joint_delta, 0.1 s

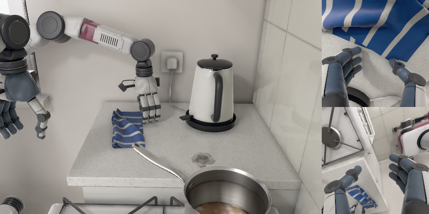R joints 149 43 81 110 122 97 82, 508 -174 1063, 0 0 -100, -96 27 0, 60, tips 0 -40 145, 23 38 147, 0 38 147, -23 38 147. L joints 142 6 21 50 -17 -71 -55, 769 189 932, 4 -8 -100, -40 91 -9, 60, tips 0 40 145, 23 -38 147, 0 -38 146, -23 -38 146. Torso joints 100. Camera 843 -807 1416, -2 91 -41, 100 2 0

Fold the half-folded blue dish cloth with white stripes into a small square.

R500499500499500500500501t500501500i500500500m500500500r500499500 L498500500501500503500501t500500500i500500500m500501500r500500500
